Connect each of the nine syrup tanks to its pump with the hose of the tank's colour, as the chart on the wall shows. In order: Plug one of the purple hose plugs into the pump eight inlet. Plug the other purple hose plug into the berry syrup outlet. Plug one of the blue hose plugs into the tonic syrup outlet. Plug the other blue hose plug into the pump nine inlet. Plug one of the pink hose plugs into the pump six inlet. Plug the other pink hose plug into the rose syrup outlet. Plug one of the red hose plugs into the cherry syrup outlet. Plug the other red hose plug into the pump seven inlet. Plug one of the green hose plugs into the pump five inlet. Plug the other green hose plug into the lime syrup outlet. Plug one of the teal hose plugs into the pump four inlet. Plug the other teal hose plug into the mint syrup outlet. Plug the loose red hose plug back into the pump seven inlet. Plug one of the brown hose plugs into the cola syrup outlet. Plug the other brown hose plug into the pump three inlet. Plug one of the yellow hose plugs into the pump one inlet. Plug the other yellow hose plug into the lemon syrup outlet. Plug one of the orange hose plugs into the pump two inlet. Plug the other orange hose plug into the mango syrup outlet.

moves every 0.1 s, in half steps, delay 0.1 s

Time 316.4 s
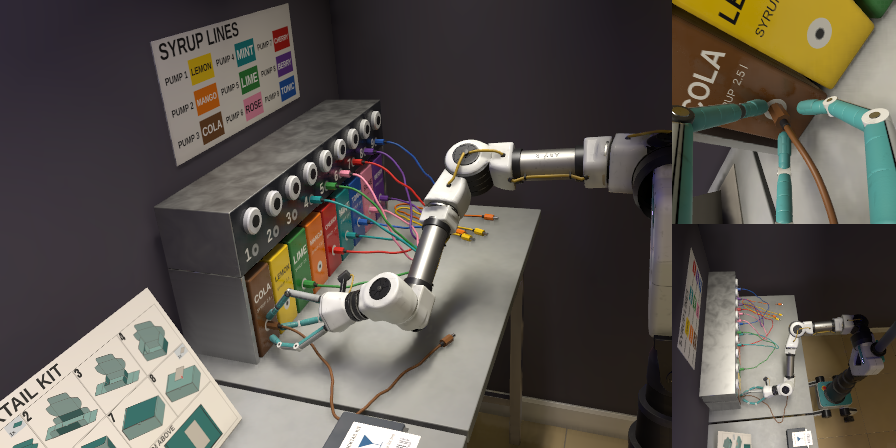C524 R450685544417539539536592483036t500474698i520512699m480512699e563619580

R535480480t500496502m499500500
R560468469i501500500
R578458460498502498500t500502500
R595444453486510497500t500504499
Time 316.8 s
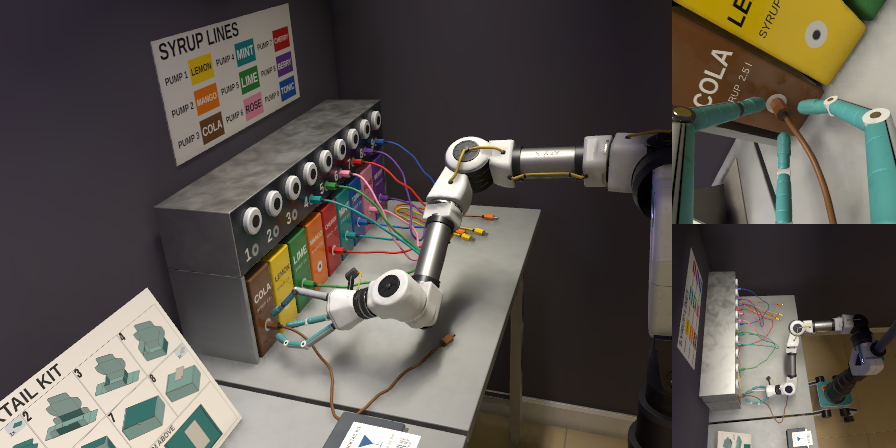C524 R456682541417539538536592483039t500470701i521512699m479512700e564618582

R605432448470522494500t500505499i498499500m503499500e507474512
R617418440455536490500i499500500m502499500e504474506
R628404435445546481500t500511497i487493496m513492496
R634394437439556475500t500502500i499499500m501499500e493464486
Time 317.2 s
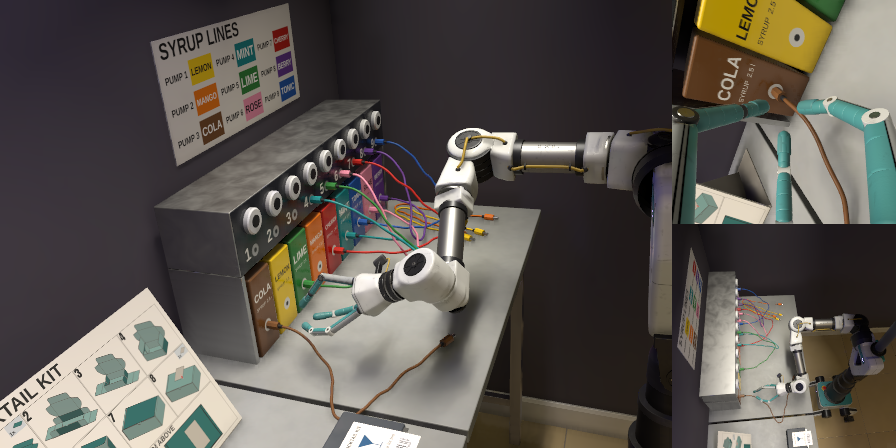C524 R472672534422549540536586465033t500476699i520511699m481511699e565614584

R635386443440564471500t500507499i492495498m509495498e491422477
R637382455440574469500t500498501i505503502m495503502e500372472
R642386466444580467500e515336477
R651406484448586467500t500497501i505503502e537322486
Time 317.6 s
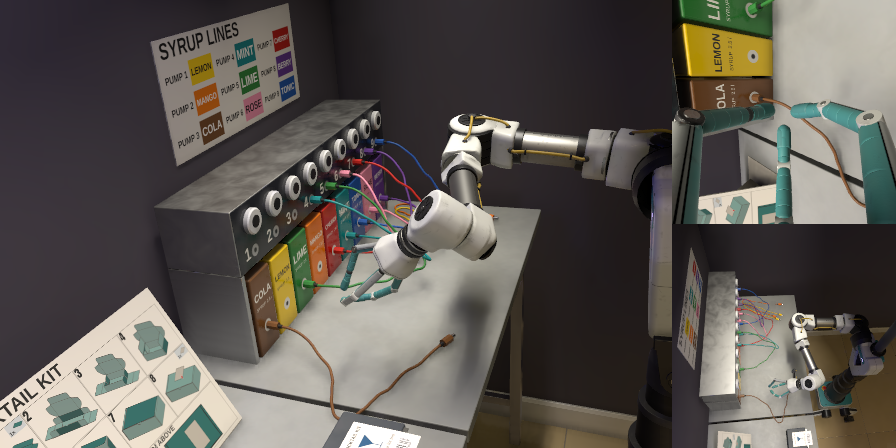C524 R491660528442569542531567433019t500482698i513507698m488507698e564604582

R658444501452590465500e554330501
R647504518458596464500e549384513
R627560527464598464500e531454524
R593606527472598464500e503524524
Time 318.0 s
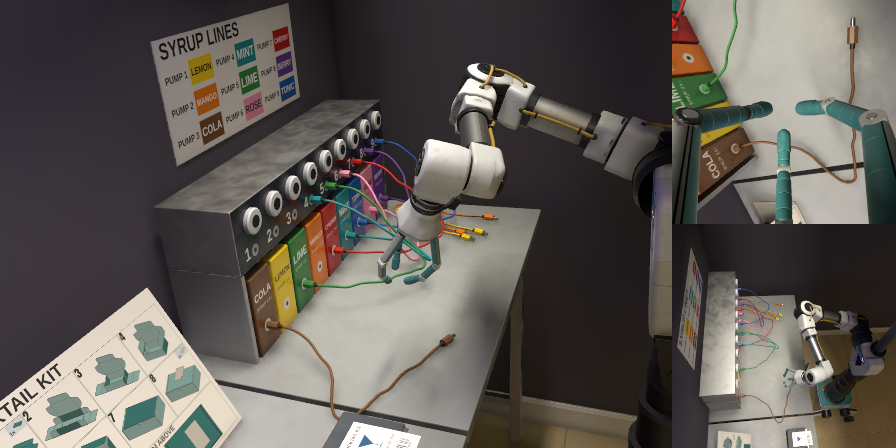C524 R515651527474588541504543410029t500479699i518510700m482510699e570579582

R559628525480596465500e483566517
R531626520488590467500e474578507
R517610513494584472500e474576499
R508582506501574486500e480552495
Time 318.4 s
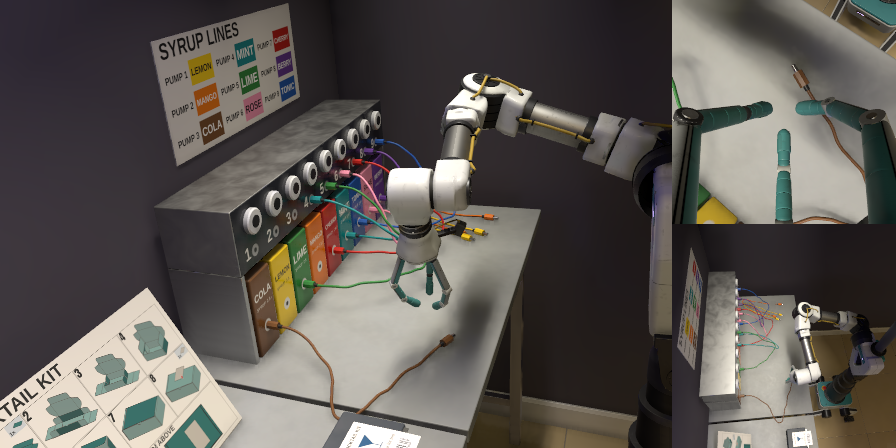C524 R530671532514594532461535415029t500479699i518510700m482510699e570584584

R506558502506562498500
R502530502508544504500
hold
hold
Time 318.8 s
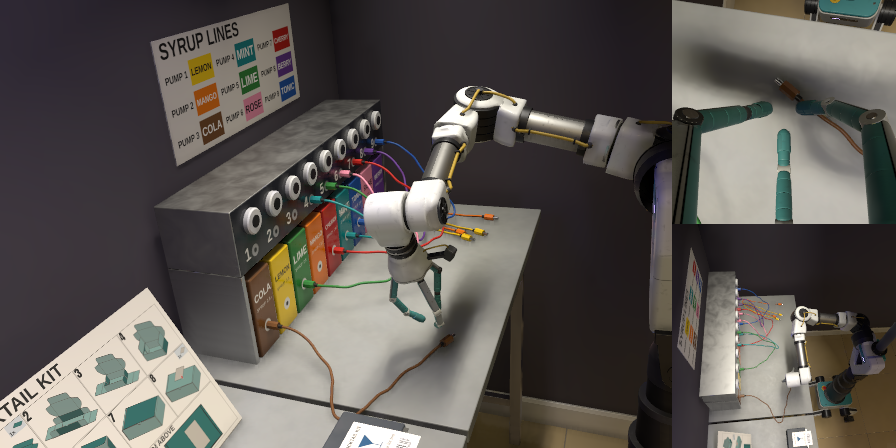C524 R532680532527593527437538432029t500479699i518510700m482510699e567591583

R500500498
hold
hold
R510518497500502500500
R520538497500504500500
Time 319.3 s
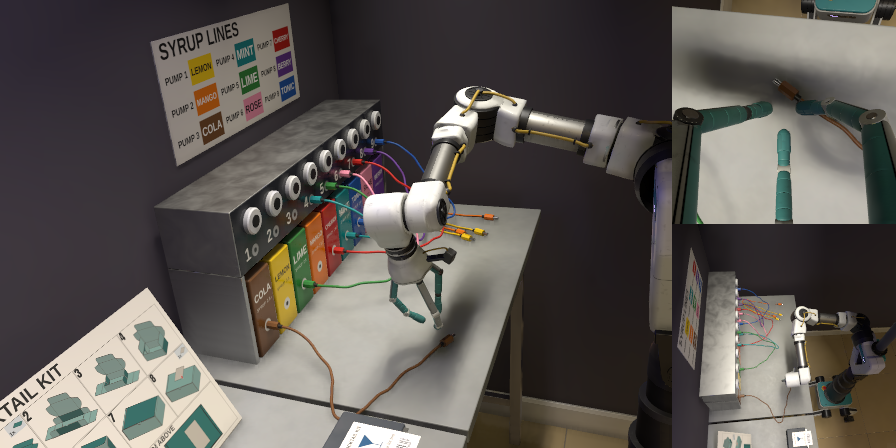C524 R532680532527593527435538434029t500479699i518510700m482510699e567591583

R530556498500508500500
R530562498500508502500
R524556495
R514548497
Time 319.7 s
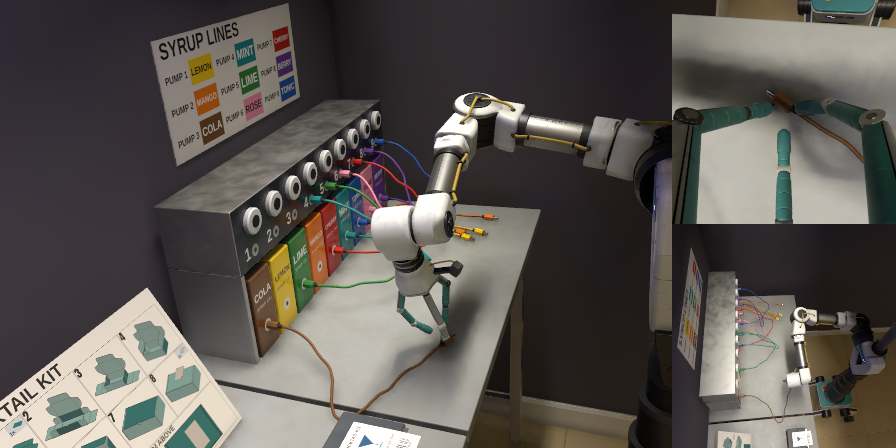C524 R535687532527593526433537436029t500479699i518510700m482510699e567595585

R508540496500502500500
R502532498
R506522500
R508512502
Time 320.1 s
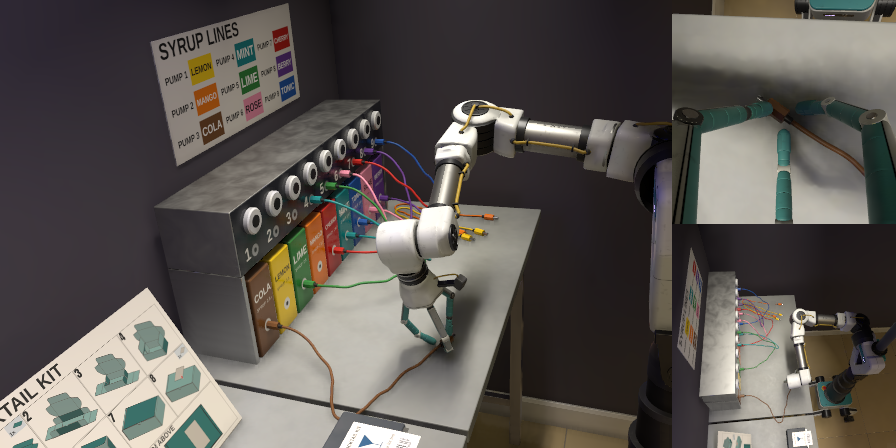C524 R536694532527593525432537437029t500479699i518510700m482510699e567599586

R514510507
R514510509502500498500t500501501i497498500m502499500
R512512507508500492500t500503501i495497500m504498500e493504488
R508514502513500485500t500499500e480510465
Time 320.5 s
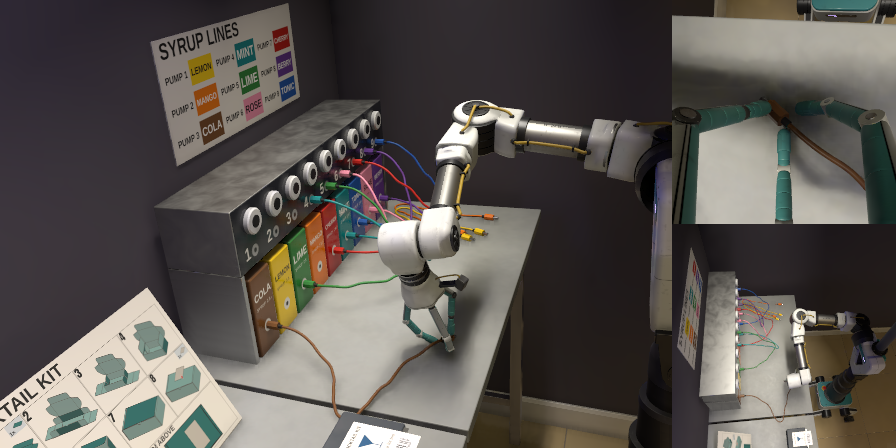C524 R538695533528592526432538438028t500478699i517510700m483510699e567599586

R504512500513500485500i495497500m504498500e480506463
Ri495497500m504498500e487510477
hold
Ri500501500m500502500
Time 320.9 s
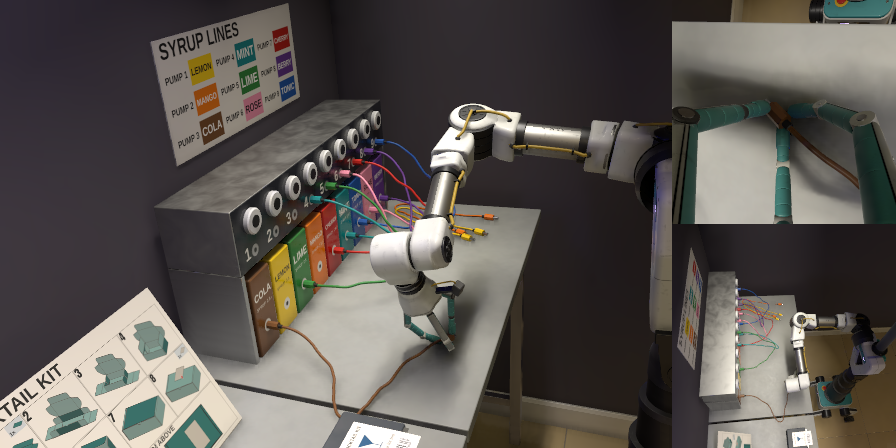C524 R538696534534588532435547440020t500476699i511505699m488506699e564599581

R504498500t500507498i493498497m507498498
R504488500t500513496i486493494m514493495
R502476498t500517495i480490491m519490492
R502462498t500514496i481489491m519489492
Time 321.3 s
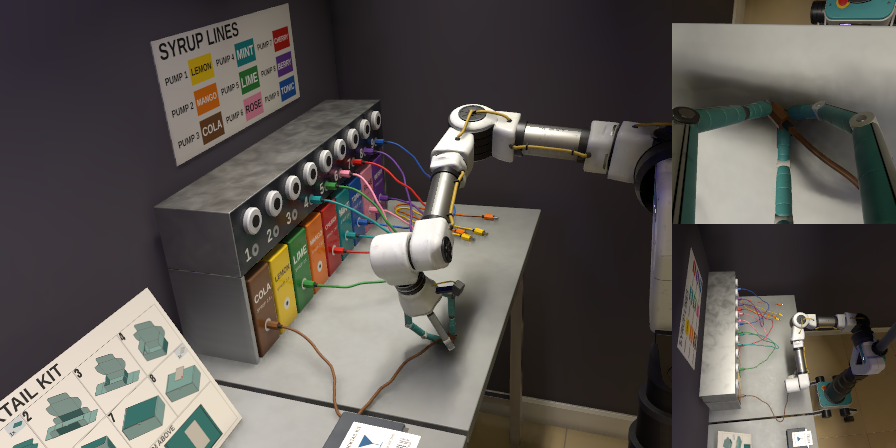C524 R539696534535588532435547440017t500478698i510505699m489506698e564600581

R502450498i481489492
R502444498m519490492
R500454496
Ri482490492
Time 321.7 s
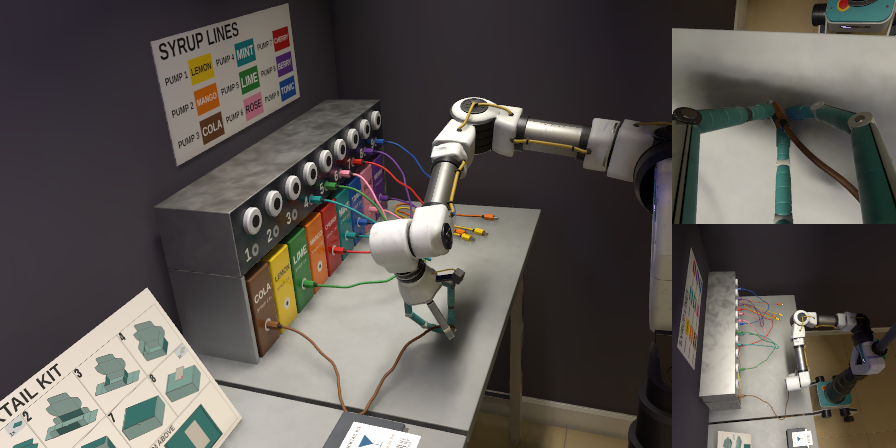C524 R539688534534588532435547440013t500482697i508504698m490505698e565596582

hold
hold
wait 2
R502498498
hold
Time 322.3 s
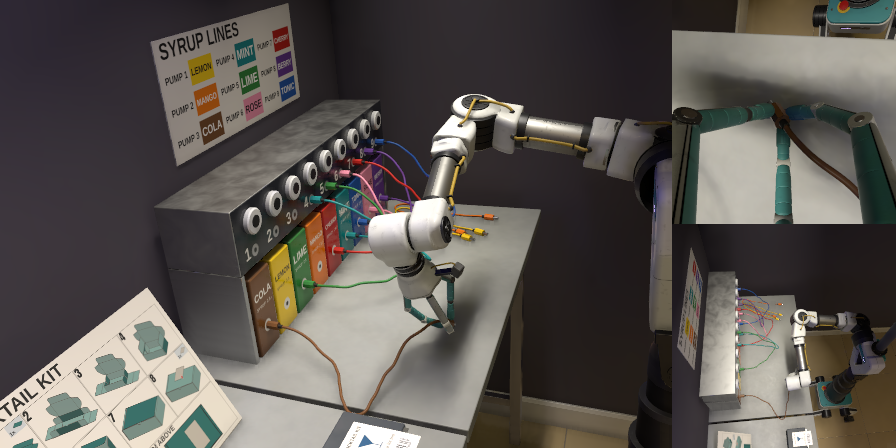C524 R539686534535588532435547440013t500482697i508504698m490505698e565595582

hold
Rt500510498i481491492
hold
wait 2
R500476500494486496500t500518494i472486486m528486486
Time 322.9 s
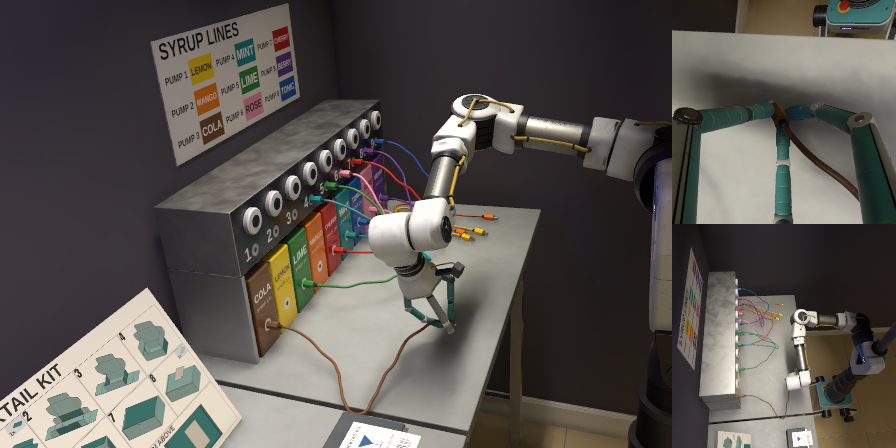C524 R539686534534588532435547440013t500481698i508504698m490504698e565595582

R498452502490472491500t500521493i469484484m531485484e510476507
R496422506486458491500t500521492i469484483m532484483e518438505
R497402510486448493500e528418510
R497382516488438501500e539402516
